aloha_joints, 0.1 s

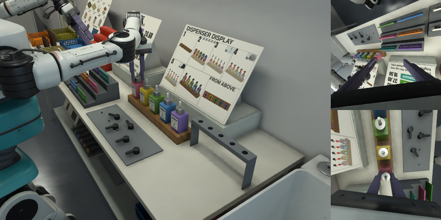R joints 89 8 -83 50 -95 94 162, 597 -76 950, 0 0 -100, -86 51 0, 31. L joints 92 55 -74 91 -67 74 -164, 540 174 1090, 21 -60 -77, 41 77 -48, 128. Torso joints 364. Base. Camera -177 -895 1445, 66 55 -51, 64 -77 0
[1.600, 0.956, -1.288, 1.594, -1.175, 1.297, -2.855, 1.00, 1.559, 0.131, -1.457, 0.866, -1.652, 1.645, 2.833, 0.24, 0.364, 0.000, 0.000, 0.000]

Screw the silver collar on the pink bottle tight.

[1.600, 0.955, -1.288, 1.594, -1.176, 1.298, -2.855, 1.00, 1.558, 0.132, -1.458, 0.867, -1.652, 1.643, 2.832, 0.36, 0.364, 0.000, 0.000, 0.000]
